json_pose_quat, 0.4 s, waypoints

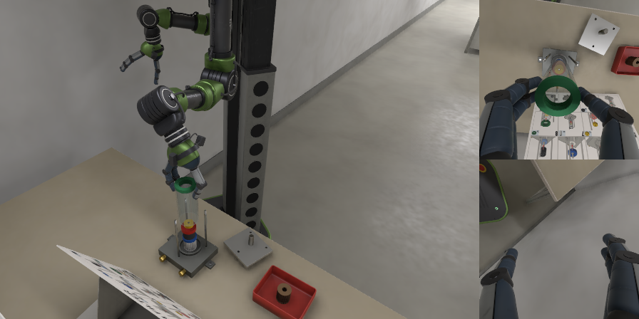R 270 -220 273, 52 0 -85, 85 0 52, 126, tips 0 -75 146, 12 74 147, -12 74 147. L 281 520 255, 0 1 -100, -53 85 1, 49, tips 0 33 145, 12 -34 147, -12 -33 147. Base. Camera 442 1222 882, -33 -73 -59, -92 38 4
{"right": {"position": [0.270, -0.220, 0.273], "rotation": [0.193, 0.679, 0.682, 0.192], "gripper": 0.126, "thumb": [0.000, -0.075, 0.146], "index": [0.012, 0.074, 0.147], "middle": [-0.012, 0.074, 0.147]}, "left": {"position": [0.281, 0.520, 0.255], "rotation": [0.001, 0.275, -0.961, -0.005], "gripper": 0.049, "thumb": [0.000, 0.033, 0.145], "index": [0.012, -0.034, 0.147], "middle": [-0.012, -0.033, 0.147]}, "base": [0.000, 0.000, 0.000]}

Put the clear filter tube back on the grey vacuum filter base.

{"right": {"position": [0.270, -0.220, 0.272]}, "left": {"position": [0.281, 0.521, 0.198], "rotation": [-0.001, 0.323, -0.947, -0.002], "gripper": 0.035, "thumb": [0.000, 0.017, 0.140], "index": [0.012, -0.019, 0.144], "middle": [-0.012, -0.019, 0.144]}}
